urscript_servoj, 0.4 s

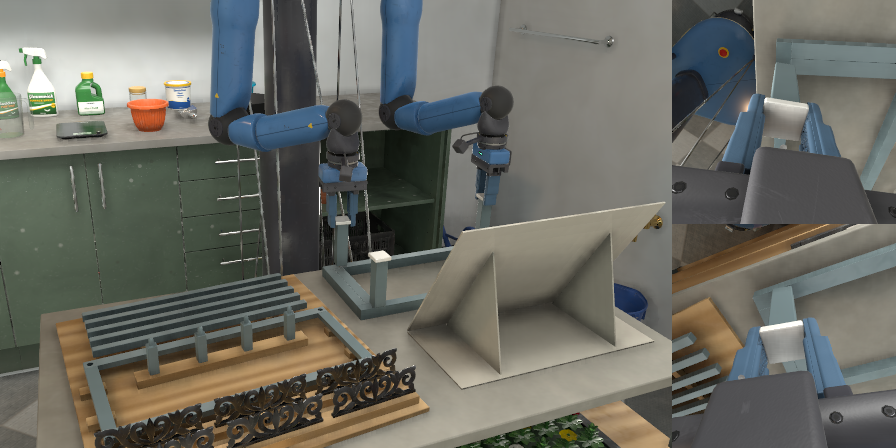R joints -24 -15 122 0 -107 -138, 316 -109 983, 0 0 -100, 31 95 0, 33. L joints 7 -7 117 0 -110 65, 382 252 994, 0 0 -100, 95 -31 0, 33. Torso joints 845. Base. Camera 1412 -826 1492, -78 50 -37, 53 85 2
servoj([-0.4202, -0.2576, 2.1259, 0.0025, -1.8677, -2.4016]) # right
rq_move(165) # right
servoj([0.1170, -0.1204, 2.0391, -0.0003, -1.9211, 1.1368]) # left
rq_move(165) # left
set_torso([0.845])
set_base([0.000, 0.000, 0.0000])

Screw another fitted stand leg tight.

servoj([-0.4177, -0.2600, 2.1240, 0.0017, -1.8649, -2.4043]) # right
rq_move(255) # right
servoj([0.0838, -0.1362, 2.0350, -0.0109, -1.8950, 1.1672]) # left
rq_move(255) # left
set_base([0.000, 0.000, -0.0001])
